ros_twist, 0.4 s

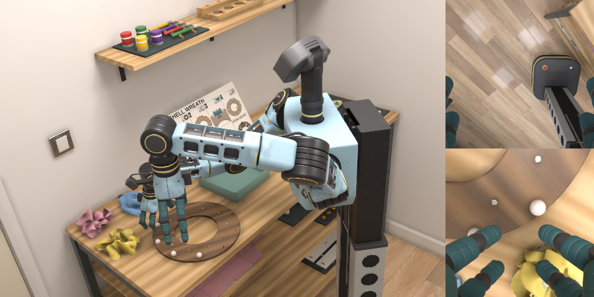R 602 -170 89, 13 -5 -99, 39 92 0, 31, tips 19 -23 131, 19 24 131, -19 23 131, -19 -23 131. L 452 359 524, 0 0 -100, 0 -100 0, 112, tips 19 66 131, 19 -66 131, -19 -66 131, -19 66 131. Base. Camera 343 1248 1242, -2 -85 -53, -99 8 -10

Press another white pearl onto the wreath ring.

right_twist: {linear: {x: -0.116, y: -0.206, z: 0.025}, angular: {x: 0.00, y: -0.01, z: -0.43}}
right_gripper: {position: 0.030}
right_thumb: {thumb_x: 0.000, thumb_y: 0.000, thumb_z: 0.000}
right_index: {index_x: 0.000, index_y: 0.000, index_z: 0.000}
right_middle: {middle_x: 0.000, middle_y: 0.000, middle_z: 0.000}
right_ring: {ring_x: 0.000, ring_y: 0.000, ring_z: 0.000}
left_twist: {linear: {x: 0.000, y: -0.002, z: 0.001}, angular: {x: 0.00, y: 0.00, z: 0.00}}
left_gripper: {position: 0.112}
left_thumb: {thumb_x: 0.000, thumb_y: 0.000, thumb_z: 0.000}
left_index: {index_x: 0.000, index_y: 0.000, index_z: 0.000}
left_middle: {middle_x: 0.000, middle_y: 0.000, middle_z: 0.000}
left_ring: {ring_x: 0.000, ring_y: 0.000, ring_z: 0.000}
cmd_vel: {linear: {x: 0.000, y: 0.000}, angular: {z: 0.000}}
